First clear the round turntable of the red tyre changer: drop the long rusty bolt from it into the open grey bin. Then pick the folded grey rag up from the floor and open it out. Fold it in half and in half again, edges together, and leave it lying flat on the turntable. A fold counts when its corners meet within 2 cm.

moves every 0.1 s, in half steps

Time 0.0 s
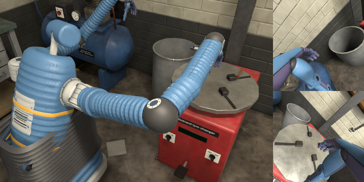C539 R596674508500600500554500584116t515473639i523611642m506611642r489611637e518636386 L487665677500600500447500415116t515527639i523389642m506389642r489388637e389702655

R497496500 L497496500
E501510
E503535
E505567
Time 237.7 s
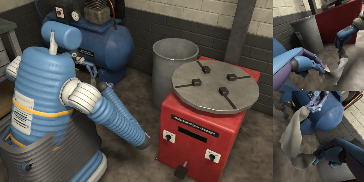C539 R447806624516597521516477596000t511537643i525541642m507547644r491536557e506797496 L405789660517590460405505470000t511462643i521453641m505451643r491464558e262757626

R537446507495526486500e508478556
R534448505495524489500e505480551
R531450502496522491500e503482545
R527454500496520491500t507543489e502484540
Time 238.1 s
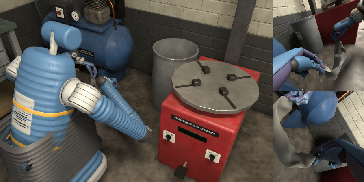C539 R455796625526596514531478593000t511537643i526541642m507547645r491536557e508793506 L405789660517590460405505470000t511462643i521453641m505451643r491464558e262757626

R523458501497516492500e501486536
R517464500496514495500e501488529
R514472499496510495500
R510476497498508497500m497475484
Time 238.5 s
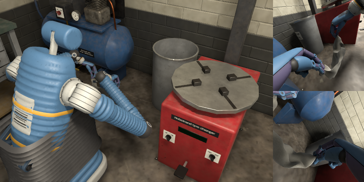C539 R459789625531595509539479590000t511538643i526541642m507548645r491536557e509790512 L405789660517590460405505470000t511462643i521453641m505451643r491464558e262757626

R506484498498506497500
hold
R502496499
hold
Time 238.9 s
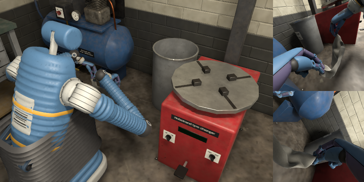C539 R460787624533594507541479589000t511538643i526541642m507548645r491536557e508790514 L405789660517590460405505470000t511462643i521453641m505451643r491464558e262757626

hold
hold
hold
hold
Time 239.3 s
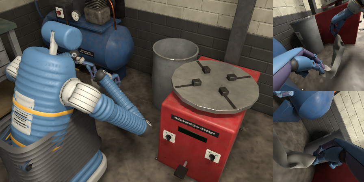C539 R460787624533594507541479589000t511538643i526541642m507548645r491536557e509790513 L405789660517590460405505470000t511462643i521453641m505451643r491464558e262757626

hold
hold
hold
hold
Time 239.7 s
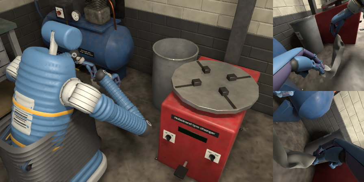C539 R460787624533594507541479589000t511538643i526541642m507548645r491536557e509790513 L405789660517590460405505470000t511462643i521453641m505451643r491464558e262757626

hold
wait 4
Le507514493
Le516540481
L500496500
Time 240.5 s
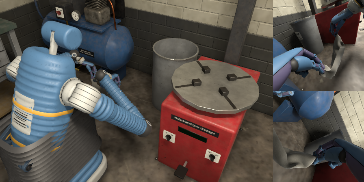C539 R460787624533594507541479589000t511538643i526541642m507548645r491536557e509789513 L405789660517590460405505471000t511462643i521453641m505451643r491464558e262758626

hold
hold
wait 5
E509499
E531497
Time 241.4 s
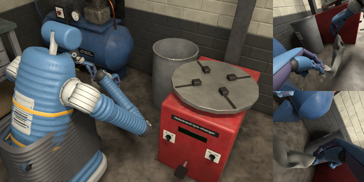C539 R460787624533594507541479589000t511538643i526541642m507548645r491536557e509789513 L405789660517590460405505470000t511462643i521453641m505451643r491464558e262758626

E562495
E595492
E623490
E642489
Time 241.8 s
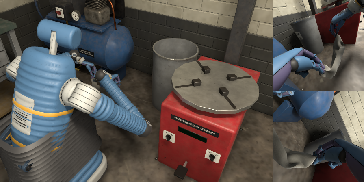C539 R460787624533594507541479589000t511538643i526541642m507548645r491536557e509789513 L405789660517590460405505470000t511462643i521453641m505451643r491464558e262758626

E652488
E651488
E639489
E618491
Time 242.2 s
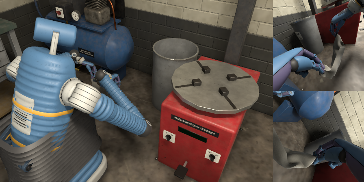C539 R460787624533594507541479589000t511538643i526541642m507548645r491536557e509789513 L405789660517590460405505470000t511462643i521453641m505451643r491464558e262758626

E588493
E553496
hold
hold
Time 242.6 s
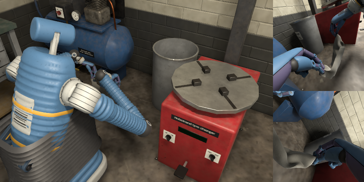C539 R460787624533594507541479589000t511538643i526541642m507548645r491536557e509789513 L405789660517590460405505470000t511462643i521453641m505451643r491464558e262758626

hold
hold
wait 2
L514502502t508458488
L529508506t506471494i500510494m501512491r500502502
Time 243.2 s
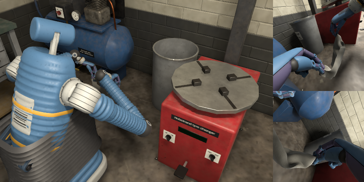C539 R460787624533594507541479589000t511538643i526541642m507548645r491536557e509789513 L407790660517590460405505471000t511462643i521453641m505451643r491464558e263758626

L545518512t505501502i502492500m502493497r500502506
L552524515t504523502i502480501m501479499r500504511
L552528515t503530501i500477501m500479499r500501508
L544528513500498500500t501528499i500481501m500483501r500501506
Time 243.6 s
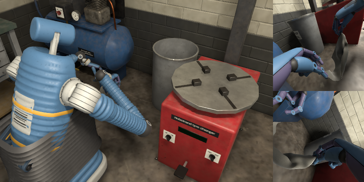C539 R460787624533594507541479589000t511538643i526541642m507548645r491536557e509789513 L417796662516590460405504471038t515485645i524432642m506430642r491467568e274765628

L530534507493492496500t500511499i500492500m500494500r500501503
L519540503487484494500t500502499
L508548496484482492500t500499500i500501500m500501500
L503550497484480492500
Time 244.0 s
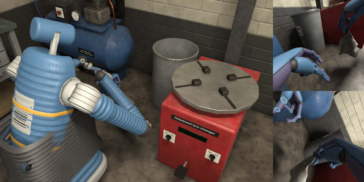C539 R460787624533594507541479589000t511538643i526541642m507548645r491536557e509789513 L421805662524585453408504461047t515490644i523428642m506427642r491469570e277771625

L500550497481480492500
L498550496481482492500
L499550494481482492500
L499548494482482493500
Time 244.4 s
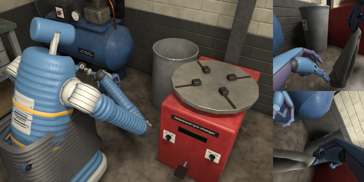C539 R460787624533594507541479589000t511538643i526541642m507548645r491536557e509789513 L421816661535576445415501448047t515490644i523428642m506428642r491469570e277777618

L499548492484482492500
L497550487483482489500
L493552486483484486500
L492550485484486484500
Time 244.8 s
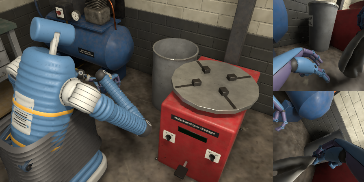C539 R460787624533594507541479589000t511538643i526541642m507548645r491536557e508789513 L421826659547565440421500438047t515490644i523428642m506428642r491469570e276783610

L490552484483486483500
L490552484483486483500
L493548484486488486500
L495536488489488488500e509526461
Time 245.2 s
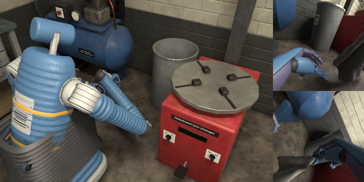C539 R460787624533594507541479589000t511538643i526541642m507548645r491536557e509790513 L419836656558552438427500431047t515490644i523428642m506428642r491469570e276791599

L496526489492492491500e507518470
L496518492494494492500e508514478
L499510494e506510487
Le503506497
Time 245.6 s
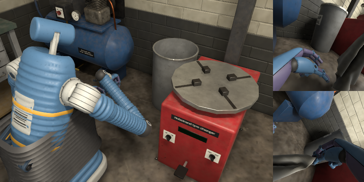C539 R460788624533594507541479589000t511538643i526541642m507548645r491536557e508789513 L419840655563547438430500429047t515490644i523428642m506428642r491469570e277794594

hold
hold
hold
hold
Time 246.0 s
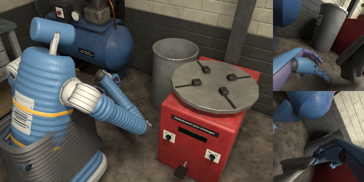C539 R460787624533594507541479589000t511538643i526541642m507548645r491536557e509790513 L419840655563547438430500429047t515490644i523428642m506428642r491469570e277794594

hold
hold
hold
hold
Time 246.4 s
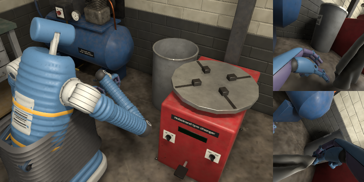C539 R460787624533594507541479589000t511538643i526541642m507548645r491536557e509790513 L419840655563547438430500429047t515490644i523428642m506428642r491469570e277794594

E490501
E468503
E436505
E403508
